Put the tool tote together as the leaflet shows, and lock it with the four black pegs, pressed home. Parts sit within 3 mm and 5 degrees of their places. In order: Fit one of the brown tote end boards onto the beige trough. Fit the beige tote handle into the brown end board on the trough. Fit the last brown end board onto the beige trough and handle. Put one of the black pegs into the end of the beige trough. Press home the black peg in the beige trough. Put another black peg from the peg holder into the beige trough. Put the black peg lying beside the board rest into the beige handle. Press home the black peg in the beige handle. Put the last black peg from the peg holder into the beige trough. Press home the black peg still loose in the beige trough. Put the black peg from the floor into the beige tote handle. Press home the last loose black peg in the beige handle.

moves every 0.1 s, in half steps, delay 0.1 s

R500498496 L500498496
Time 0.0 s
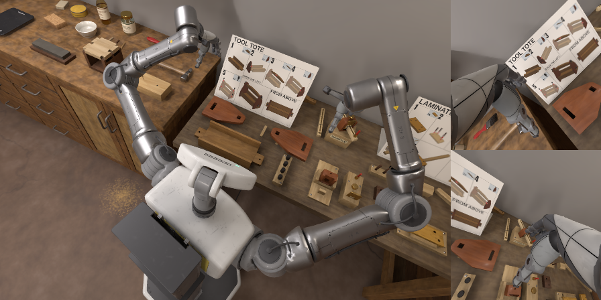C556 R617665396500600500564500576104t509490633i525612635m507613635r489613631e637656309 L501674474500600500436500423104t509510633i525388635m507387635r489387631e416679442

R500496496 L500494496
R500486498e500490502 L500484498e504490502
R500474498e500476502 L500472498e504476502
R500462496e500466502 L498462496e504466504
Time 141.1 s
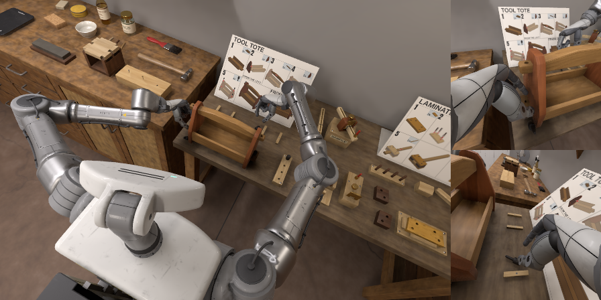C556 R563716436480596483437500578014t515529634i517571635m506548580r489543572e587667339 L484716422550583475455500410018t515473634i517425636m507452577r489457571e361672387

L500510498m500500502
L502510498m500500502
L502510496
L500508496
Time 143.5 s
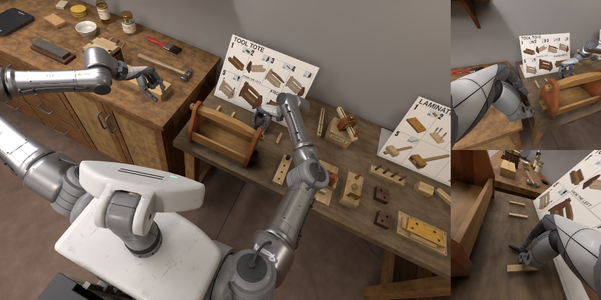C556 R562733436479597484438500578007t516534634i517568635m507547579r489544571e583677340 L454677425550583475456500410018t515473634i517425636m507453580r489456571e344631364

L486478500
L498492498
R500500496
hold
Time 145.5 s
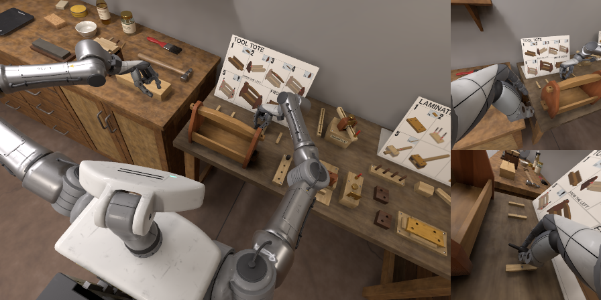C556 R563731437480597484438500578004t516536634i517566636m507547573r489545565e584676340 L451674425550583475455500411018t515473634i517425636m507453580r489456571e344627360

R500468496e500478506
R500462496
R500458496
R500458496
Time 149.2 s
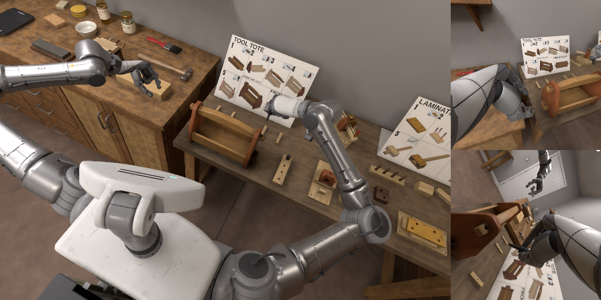C556 R562680412490581558405474519004t516536634i517565635m507548568r489547560e616670300 L451674425550583475455500411018t515473634i517425636m507453580r489456571e344627360

R495492466530480493500t500510497
R495492466530480493500t501510497
R497494466528480493500t501510497
R497494466528480493500t501510497
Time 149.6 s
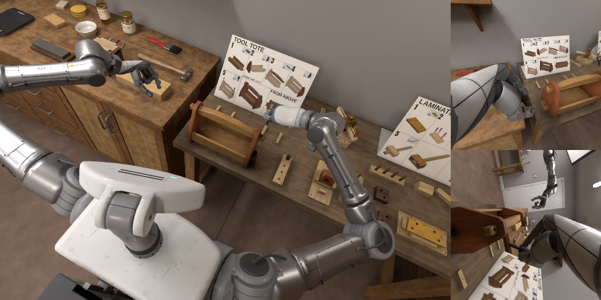C556 R561678406486568572403478502004t516536634i517565635m507548568r489547560e619675292 L451674425550583475455500411018t515473634i517425636m507453580r489456571e344627360

R495494466528480493500t501510497
R495494468528482493500t501510497
R495496468528482493500t501510497
R495502468528480493500t501510497
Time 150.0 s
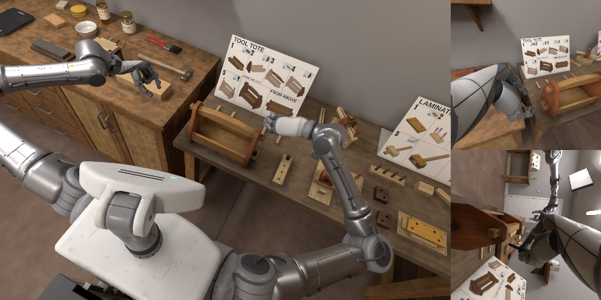C556 R560676399477550583403487481004t516536634i517565635m507548568r489547560e619682285 L451674425550583475455500411018t515473634i517425636m507453580r489456571e344627360

R493510472528480493500
R490526478524484494500e488542484
R488538484518488496500e488538486
R490532490512492496500t501508498i501491497
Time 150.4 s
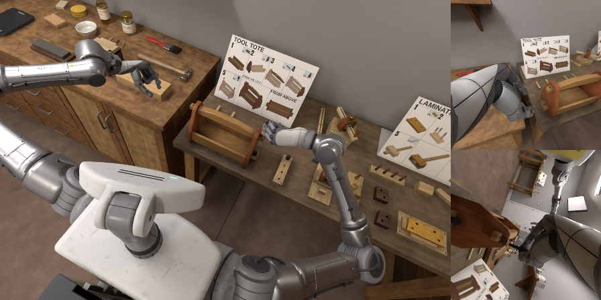C556 R558678393467534588406498466004t516536634i517565635m507548568r489547560e617690280 L451673425550583475455500411018t515473634i517425636m507453580r489456571e344627360

R494520494506494498500t500505499i500495498
R498508496t500504499i500496499m500500501r500499502
R500500496500500500500m500500502
R500498496t500505499m500500503r500499503
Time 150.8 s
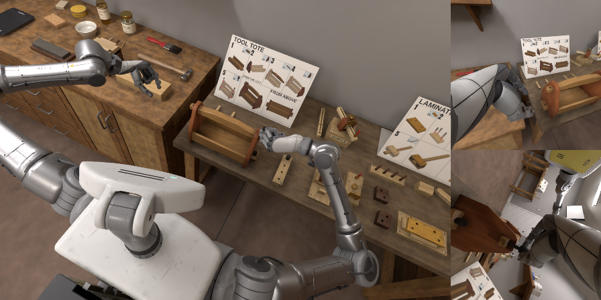C556 R556683392464529589408501462005t516536634i517565635m507548568r489546561e616695279 L451674425550583475455500411018t515473634i517425636m507453580r489456571e344627360

Rt500504499
L504498496
L520498490502500504500
L542498483504500508500
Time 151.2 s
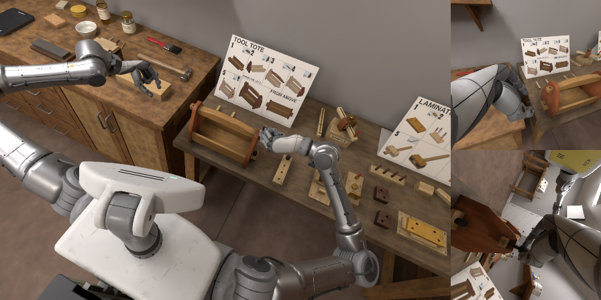C556 R556683392464529589407501462005t516536634i517566635m507548571r489545564e616695278 L452674425550583475455500411018t515473634i517425636m507453580r489456571e344627361

L564496477508500512500
L583494472510500516500
L591494468510500516500e562554595
L593494468510500516500
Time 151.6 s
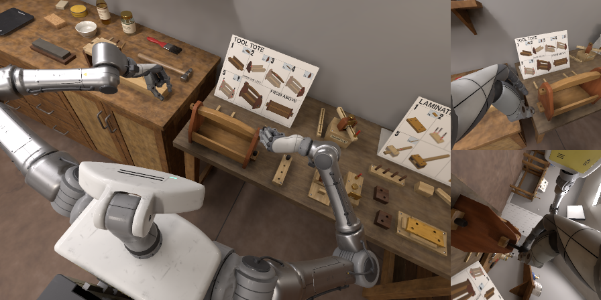C556 R556683392464529589407501462005t516536634i517566635m507548571r489545564e616695278 L462674422543587478455500411018t515473634i517425636m507453580r489456571e349637373

L593494466510500516500
L593496466508500518500
L593496468508500518500
R500498498 L593496468510500516500
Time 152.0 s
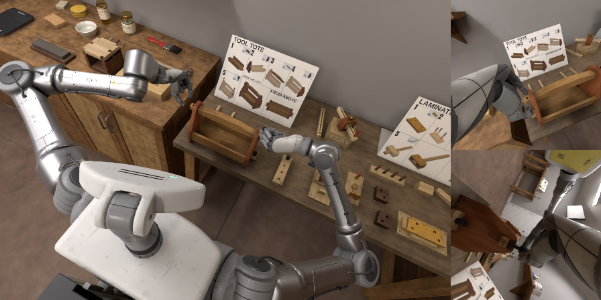C556 R556683392464529589407501462005t516536634i517566635m507548571r489545564e616695278 L482673415532593484456500410018t515473634i517425636m507453580r489456571e369645394

R498498498 L591496468510500516500
R496500500 L593496468510500518500e637484547
R494500500 L593496468510502518500
R494500500 L593496470510502516500
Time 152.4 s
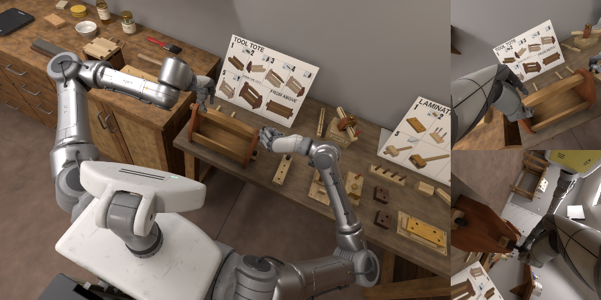C556 R556683392464529589407501462005t516536634i517566635m507548571r489545564e616695279 L505673409517598491456499410018t515473634i517425636m507453580r489456571e398644407

R494500500 L589496470510500516500
L583496470510500516500
L566498475508500512500
L546498483506500508500
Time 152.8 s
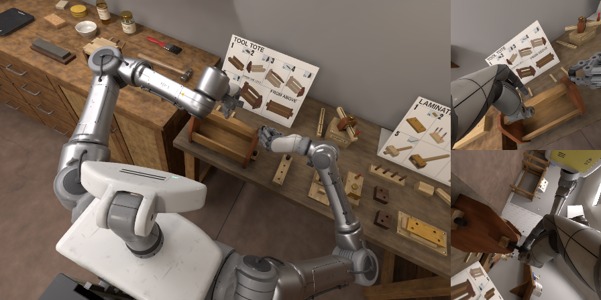C556 R555684392464529589407501462005t516536634i517566635m507548571r489545564e615695279 L522672403505600497455499410018t515473634i517425636m507453580r489456571e427639410

L520498490
R494498500 L502498496
hold
hold
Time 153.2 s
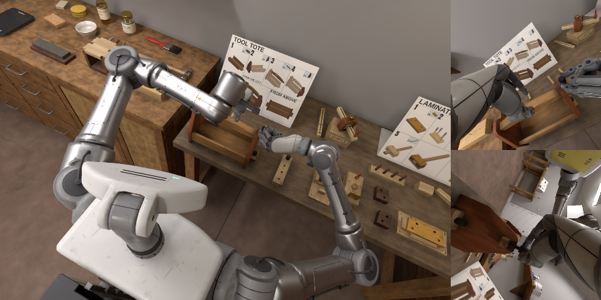C556 R555684392464529589407501462005t516536634i517566635m507548571r489545564e615695279 L531672400499600500456500410018t515473634i517425636m507453580r489456571e436638409

hold
Rt500504499m500499501
Rt500504499
R496498500t500504499 L494498500
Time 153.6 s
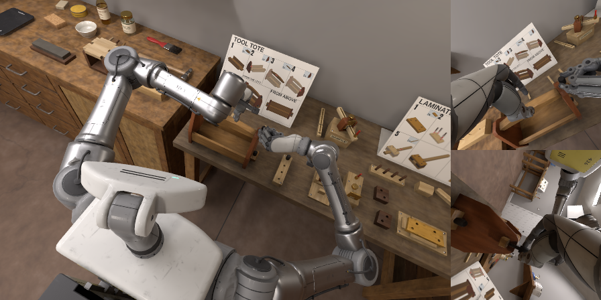C556 R555684392464529589407501462005t516536634i517566635m507548571r489545564e615695279 L531672400500600500456500410018t515473634i517425636m507453580r489456571e436638409

Rt500504499
R496498500t500504499i501495498
Rt499504499
Rt499504499
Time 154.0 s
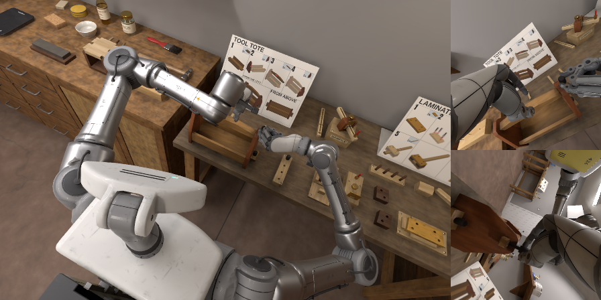C556 R555684393464529589407501462004t516536634i517566635m507547572r489545564e615695279 L530672401500600500455500410018t515473634i517425636m507453580r489456571e436638409

Rt499505499
R498498496t499505499i500496499
R498498494t499505498
R498498496t499505498
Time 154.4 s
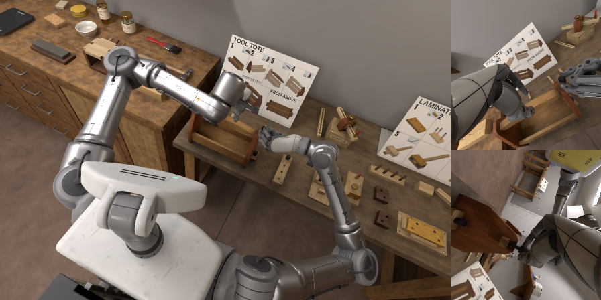C556 R555684392464529589407501462005t516535634i517565635m507547572r489545564e615696279 L530672401500600500455500410018t515473634i517425636m507453580r489456571e436638409

Rt500505499i501495499
R498500500t499504499
Rt499504499
R498502498t499505499
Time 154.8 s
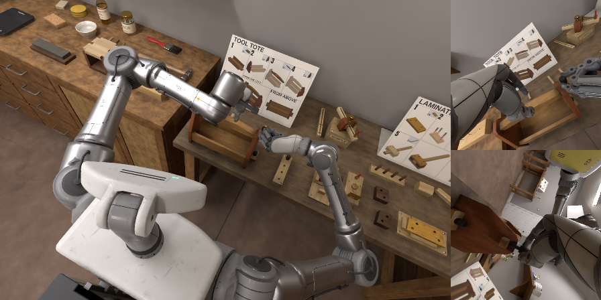C556 R555684392464529589407501462005t516536634i517566635m507547572r489545564e615696279 L530672401500600500455500410018t515473634i517425636m507453580r489456571e436638409

Rt499505499
R496500498t499505499
R496502498t499505499
R496504498t499505499
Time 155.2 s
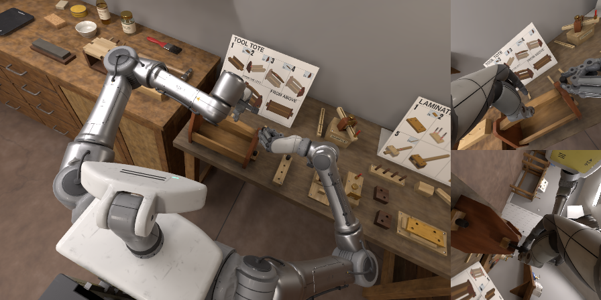C556 R555684392464529589407501462005t516535634i517565635m507547572r489545564e615696279 L530672401500600500455500410018t515473634i517425636m507453580r489456571e436638409

Rt499505499
Rt499505499
Rt499505498
Rt499505498
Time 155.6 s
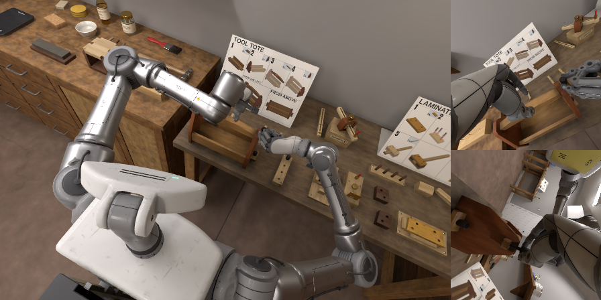C556 R555685392464529589407501462005t516535635i517565635m507547572r489545564e615696278 L530672401500600500455500410018t515473634i517425636m507453580r489456571e436638409

Rt499505499
Rt499505499
R498494500t499505499
R498494500500496500500t499505499i500496499
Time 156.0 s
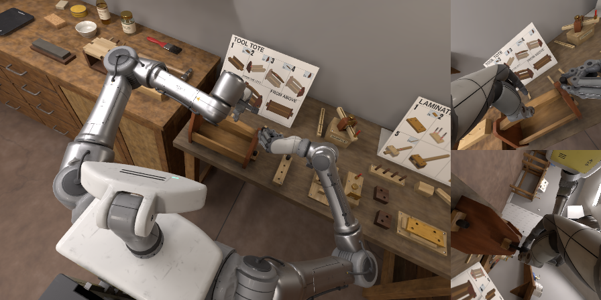C556 R555685392464529589407501462005t516535634i517565635m507547572r489545564e615696278 L530672401500600500455500410018t515473634i517425636m507453580r489456571e436638409

R498496500500492500500t499505499
R500496502500486500500t499505499
R500496502500480500500t500505499
R500498502500476498500t499505499i501495499
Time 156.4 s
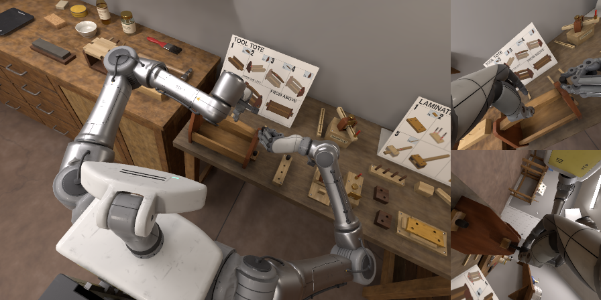C556 R555685392459529586410501456004t516536635i517566635m507547572r489545564e615697281 L530672401500600500455500410018t515473634i517425636m507453580r489456571e436638409

R500498502500476498500t499505498
R502498502500476500500t499506498i501493498m500501499
R500496502500474500500t499507498i501492498m500501498r500500499
R500498502500474500500t499509497i501491497m500501498r500501498 L504498494
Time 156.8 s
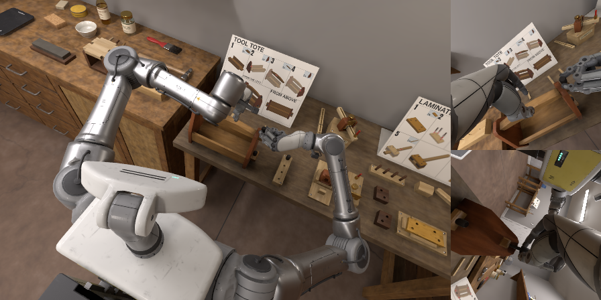C556 R556684392443528578419501441004t516536634i517566635m507547572r489545564e612697289 L530672401500600500455500410018t515473634i517425636m507453580r489456571e436638409

R500498502500476500500t500510497i502490497m500500498e489484546 L518494486
R500498502498476498500t500511497m500500498r500501498 L530492481
R500498502498476498500t499509497i501492497 L536492477
R500498504500476500500t499508498i500493498 L538492475
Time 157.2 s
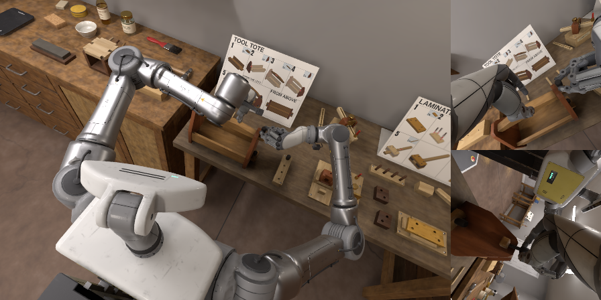C556 R556684392430528565432501426004t516536634i518565635m507548569r489546562e610694298 L535672398500600500455500410018t515473634i517425636m507453580r489456571e441637408

R500496504500476500500t500509497i501492497 L536492477
R498496504500478498500t500510497i502490497 L534494477e540490487
R496498502500484498500t500511497 L530492479
R496498500500490498500t500509497i501491497 L520492484
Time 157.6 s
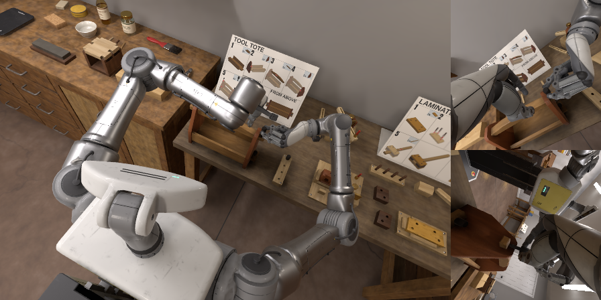C556 R556684393419528551447501415004t516536634i517565635m507548568r489547561e607691307 L543671393499600500456500410018t515473634i517425636m507453580r489456571e450635406

Rt499505499i500495499 L506496492
Rt499504499i500496499m500500501r500499501
Rt499504499m500500502r500499502
Rt499505499m500500503r500499502
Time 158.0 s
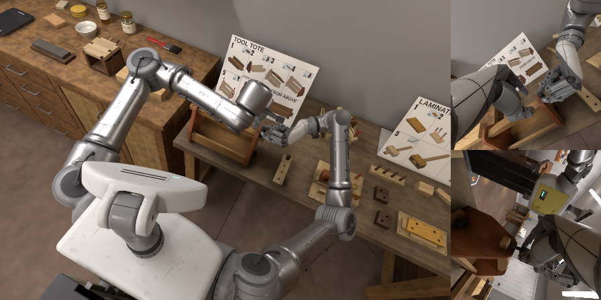C556 R556684393417528548451502413005t516536634i517566635m507548568r489546561e606690309 L547670391500600500456500410018t515473634i517425636m507453580r489456571e454634404

Rt499505499r500500502
Rt499505499
R500498500496500502500t499505499r500500501
R500500500494500504500t499505499
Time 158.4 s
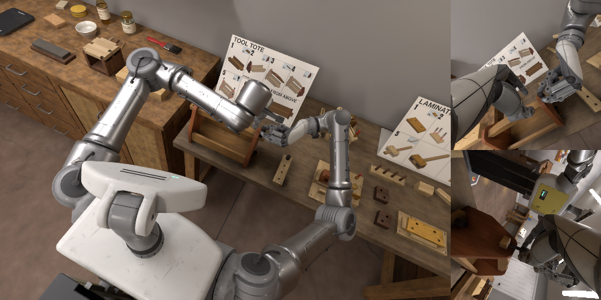C556 R556684393417528548451502413005t516536634i517566635m507548571r489546563e606690309 L546670392500600500455500410018t515473634i517425636m507453580r489456571e453634404

R498500500492500506500t499505499m500499501
R498500500492500506500t499505499
R500500500492500506500t499505498
R500500500494500506500t499505498
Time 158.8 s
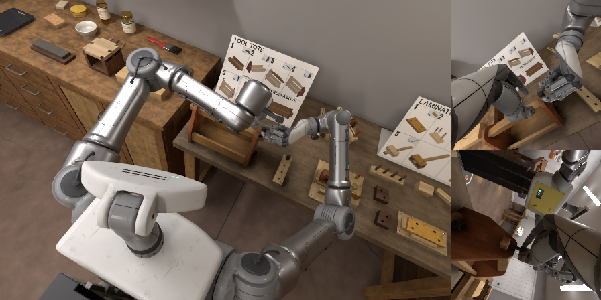C556 R556684393416528546451496413005t516536635i517566635m507547572r489545564e605691310 L546670392500600500455500410018t515473634i517425636m507453580r489456571e453634404

Rt499505499
R498498498498500500500t499505499
Rt499505499
Rt499505499
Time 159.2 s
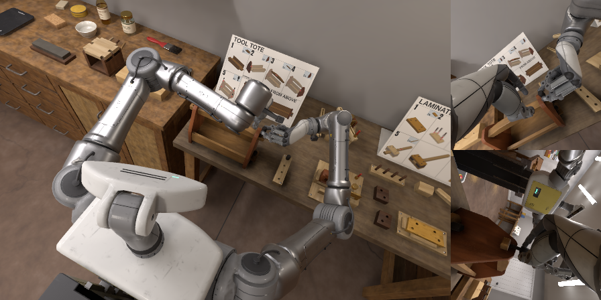C556 R557685393415527545451491413004t516536634i517566635m507547572r489545564e605691311 L546670392500600500455500410018t515473634i517425636m507453580r489456571e453634404

Rt499505499
Rt499505498
Rt499505498
Rt499505499
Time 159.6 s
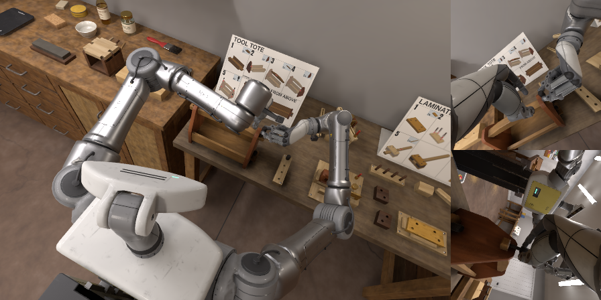C556 R557685393415527545451490413004t516536635i517566635m507547572r489545564e605691311 L546670392500600500455500410018t515473634i517425636m507453580r489456571e453634404

R496498500t499505499
R494498500t499505499
Rt499505499
Rt499505499
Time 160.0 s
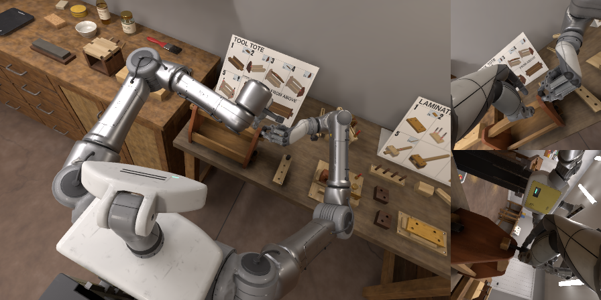C556 R556685393415527545451490413004t516536635i517566635m507547572r489545564e605691311 L546670392500600500455500410018t515473634i517425636m507453580r489456571e453634404

Rt499505498
Rt499505498
Rt499505498
Rt499505499
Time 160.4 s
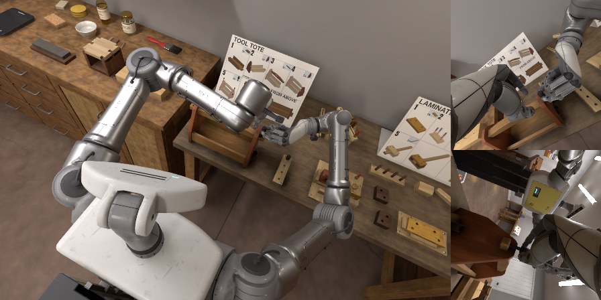C556 R556685393415527545451490413004t516536634i517566635m507547572r489545564e605691311 L546670392500600500455500410018t515473634i517425636m507453580r489456571e453634404

R498500498t499505499
Rt499505499
R496502498t499505499
Rt499505499
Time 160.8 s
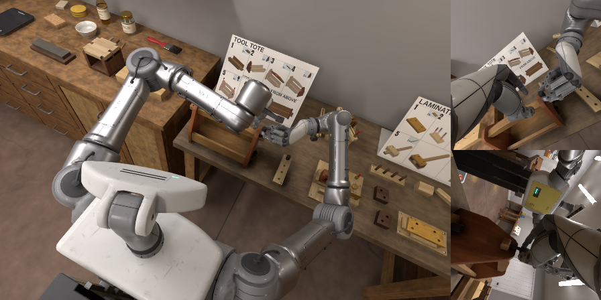C556 R556685393415527545451490413004t516536634i517566635m507547572r489545564e605691311 L546670392500600500455500410018t515473634i517425636m507453580r489456571e453634404

Rt499505499
Rt499505499
Rt499505498
Rt499505498
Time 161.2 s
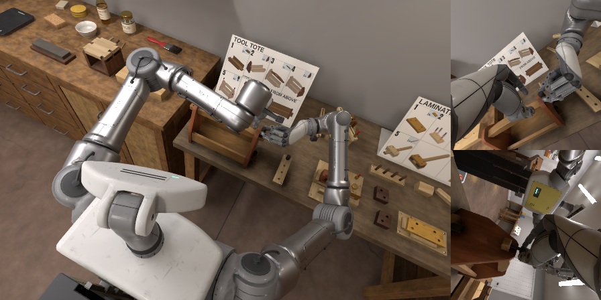C556 R556686393415527545451490413004t516536635i517566635m507547572r489545564e605692311 L546670392500600500455500410018t515473634i517425636m507453580r489456571e453634404

Rt499505499
R498500498t499505499
R496502498t499505499
R496502498t499505499
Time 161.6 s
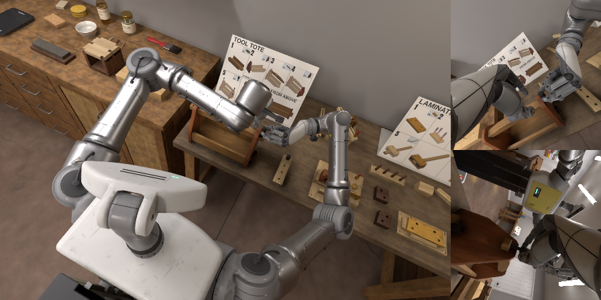C556 R556686393415527545451490413004t516536634i517566635m507547572r489545564e605692311 L546670392500600500455500410018t515473634i517425636m507453580r489456571e453634404

R496504500t499505499
R498504500t499505498e500494504
R496504498t499505498
R496506498t499505498
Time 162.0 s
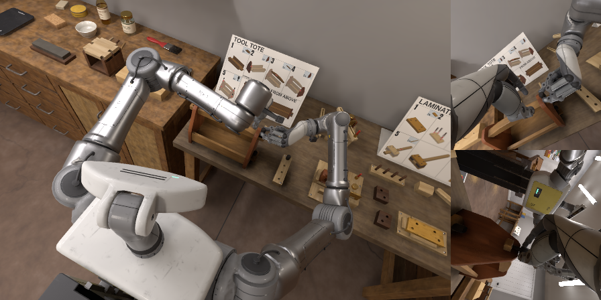C556 R556687393415527545451490413004t516536635i517566635m507547572r489545564e605692310 L546670392500600500455500410018t515473634i517425636m507453580r489456571e453634404

R496508498t499505499
R498504498t499505499
Rt499505499
Rt499505499
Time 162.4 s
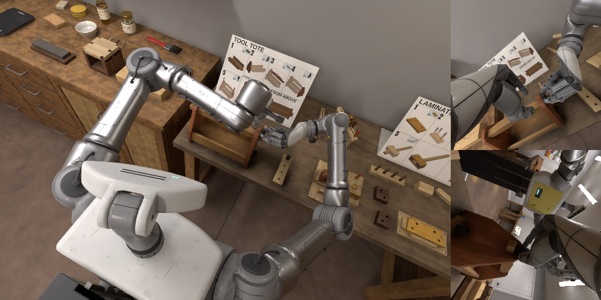C556 R556689393415527545451490413005t516535634i517565635m507547572r489545564e605692310 L546670392500600500455500410018t515473634i517425636m507453580r489456571e453634404

Rt499505499
Rt499505499
Rt499503499i500498499
Rt500500499i500499500
